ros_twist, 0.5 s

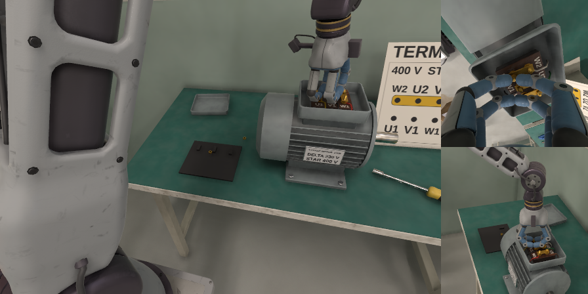R 798 -317 229, 4 -17 -98, 92 -39 11, 5, tips 19 -10 131, 18 10 131, -18 6 129, -18 -6 129. Base. Camera 275 -214 535, 70 23 -68, 25 -96 -7

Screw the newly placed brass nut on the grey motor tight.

twist: {linear: {x: -0.010, y: 0.005, z: 0.000}, angular: {x: -0.03, y: -0.06, z: -0.55}}
gripper: {position: 0.000}
thumb: {thumb_x: 0.000, thumb_y: 0.000, thumb_z: 0.000}
index: {index_x: 0.000, index_y: 0.000, index_z: 0.000}
middle: {middle_x: 0.000, middle_y: 0.000, middle_z: 0.000}
ring: {ring_x: 0.000, ring_y: 0.000, ring_z: 0.000}
cmd_vel: {linear: {x: 0.000, y: 0.000}, angular: {z: 0.000}}
